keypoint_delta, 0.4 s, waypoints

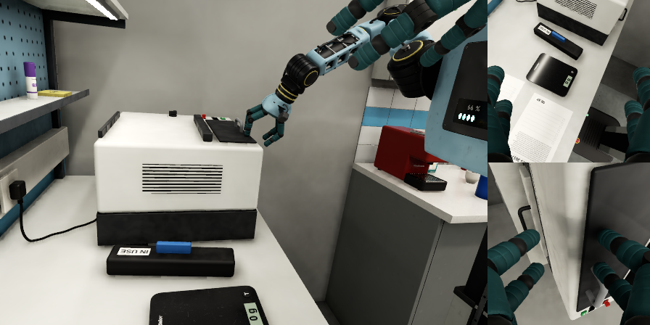R 58 180 893, -44 86 25, -90 -39 -21, 51, tips 19 -33 131, 19 33 131, -19 33 131, -19 -33 131. L 139 -40 314, -40 68 61, 78 -10 62, 112, tips 19 66 131, 19 -66 131, -19 -66 131, -19 66 131. Camera 379, 3 29 96, 100 -9 0

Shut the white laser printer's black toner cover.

R500449495526511506477491494t500488500i500515500m500513500r500488500 L499500501
